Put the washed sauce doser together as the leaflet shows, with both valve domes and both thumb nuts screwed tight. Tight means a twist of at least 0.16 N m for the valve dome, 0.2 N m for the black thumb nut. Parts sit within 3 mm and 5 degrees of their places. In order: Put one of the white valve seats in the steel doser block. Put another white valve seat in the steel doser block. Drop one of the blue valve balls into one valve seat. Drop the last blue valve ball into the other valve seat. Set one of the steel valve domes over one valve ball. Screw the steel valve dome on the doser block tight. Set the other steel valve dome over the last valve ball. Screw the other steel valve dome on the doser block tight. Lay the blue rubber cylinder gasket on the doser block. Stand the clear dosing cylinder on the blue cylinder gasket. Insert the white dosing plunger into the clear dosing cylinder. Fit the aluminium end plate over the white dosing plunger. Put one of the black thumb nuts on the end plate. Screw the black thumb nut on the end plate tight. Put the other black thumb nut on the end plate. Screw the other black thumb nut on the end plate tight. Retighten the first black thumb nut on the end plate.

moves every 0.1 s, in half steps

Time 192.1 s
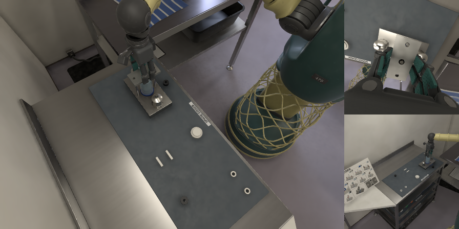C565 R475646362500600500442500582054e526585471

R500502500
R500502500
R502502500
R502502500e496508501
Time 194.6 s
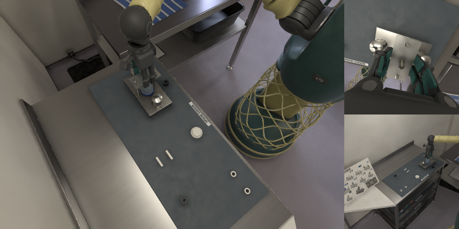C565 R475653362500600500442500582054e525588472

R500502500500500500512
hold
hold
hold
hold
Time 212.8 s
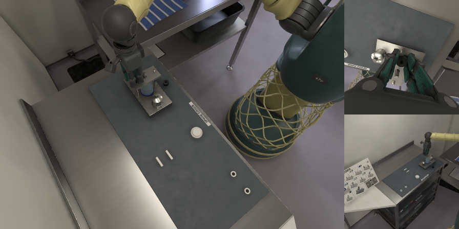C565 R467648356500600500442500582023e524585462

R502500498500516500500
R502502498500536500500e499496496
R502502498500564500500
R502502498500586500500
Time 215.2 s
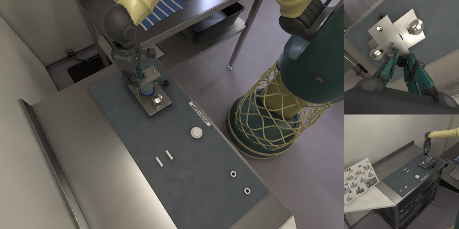C565 R467648356500600500467500406023e552547430

R502500500500600500500e536476437
R502500498500600500500
R502500498500600500500e535484433
R502500498502600500500
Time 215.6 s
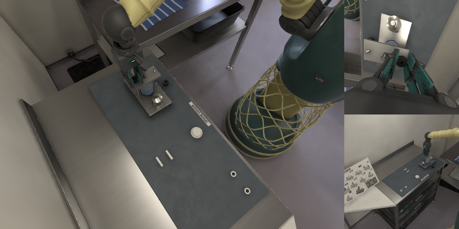C565 R467648356500600500411500454023e559542417

R502500498500600500500
R504500497500600500500e533494430
R502500498502600500500
R502500500502600498500
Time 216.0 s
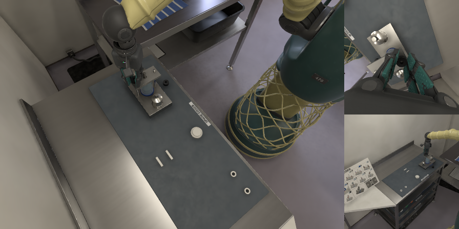C565 R467648356500600500404500527023e567541401

R502500498500600500500e529508430
R502500500500596500500
R502502500500574500500
R504502497500546500500e518512450
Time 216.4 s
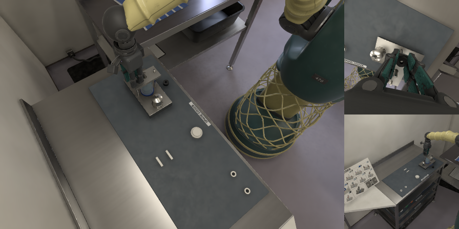C565 R467648356500600500437500578023e573543388

R502502498500522500500
hold
R502502500
hold
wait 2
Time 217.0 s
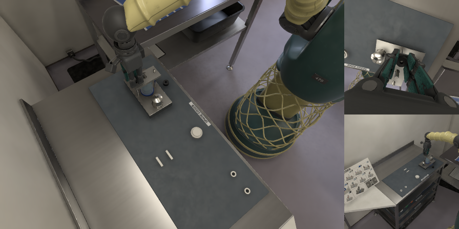C565 R467648356499600500442500582023e575544384

hold
R502502498500500498514
R502502498500500500510
R504502497500498500500
hold
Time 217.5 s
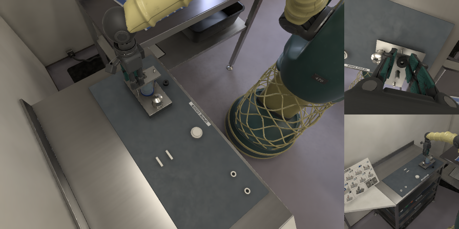C565 R467649356500600500443500582033e575544383

R502492502
R500480502
R500472500500492500500
R502470500500476500500
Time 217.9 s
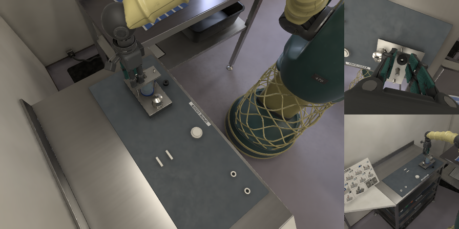C565 R467645356500600500441500580033e575543384

R502478502500450500500
R500490502500420500500
R500498500500400500500e470488572
R500498500500394500500
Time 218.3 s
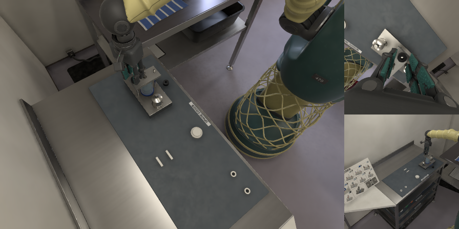C565 R467642356500600500408500538033e572540395

R500498500500394500500
R502498500500394500500e460502578
R502500498500394500500
R500500500500392500500
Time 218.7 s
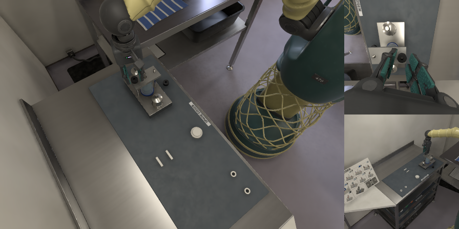C565 R467642356500600500408500461033e564540412

R500500500500392500500e458516574
R500498500500394500500
R500500500500394500500
R502500500500394498500e457528568
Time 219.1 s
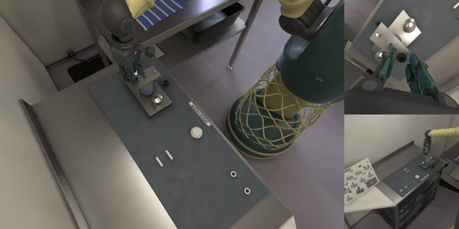C565 R467642356499600500465500406033e556544426

R502500500500394498500
R500500500500394500500
R502500500500394500500e461536555
R502498498500394500500
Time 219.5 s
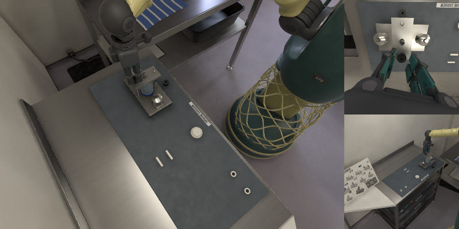C565 R467642356500600500543500410033e547551439

R500500500500394500500
R500500500500394500500e463544547
R502500500500394500500
R502500500500392500500
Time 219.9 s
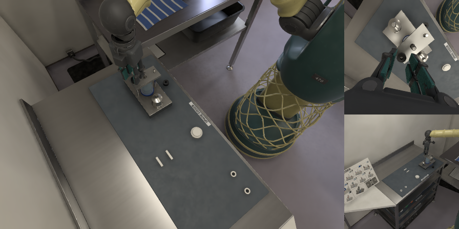C565 R467642356500600500594500467033e539559449

R502500498500392500500e469542532
R502500498500394500500
R502498500500394498500
R502498500500394498500e475540522
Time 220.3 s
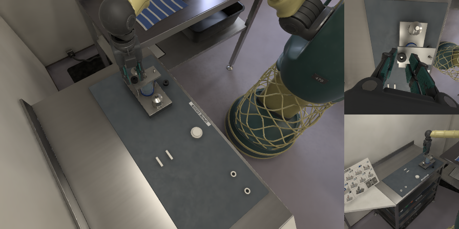C565 R467642356500600500589500545033e533568455

R502500500500394500500
R500500502500394500500
R502500500500394500500e479536518
R502498498500392500500
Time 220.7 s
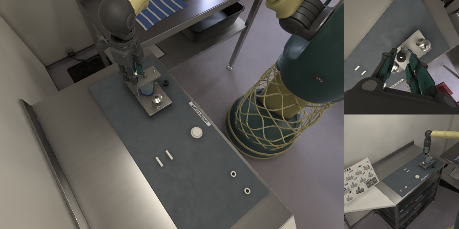C565 R467642356500600500530500595033e529576459

R502500500500392500500
R502500500500394500500
R502504500500410500500e486530511
R502512498500436500500
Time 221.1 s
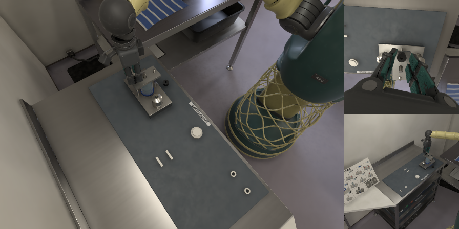C565 R467642356500600500456500590033e525582461

R502522498500464500500
R502522498500486500500
R504518499
R502512500
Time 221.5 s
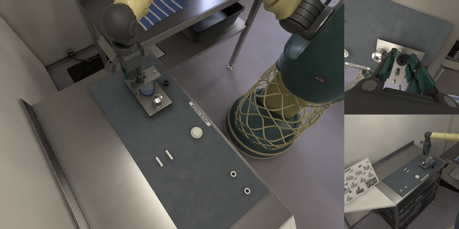C565 R467647356500600500442500582033e524584462

R502506500
R502502500
hold
hold
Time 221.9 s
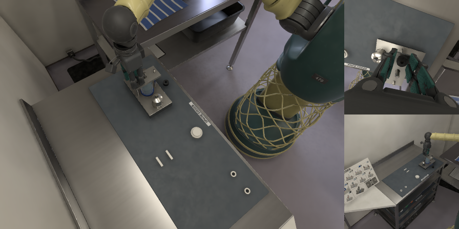C565 R467648356500600500442500582033e524585462

R502498500500500500467
hold
hold
hold
hold
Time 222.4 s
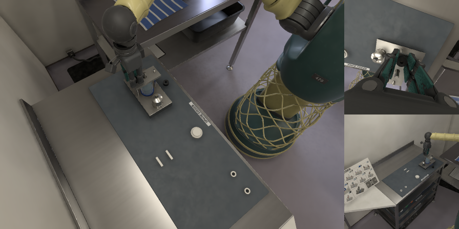C565 R467648356500600500442500582024e524585462

hold
R502500500500516500500
R502500500500534500500
R502500498500562500500
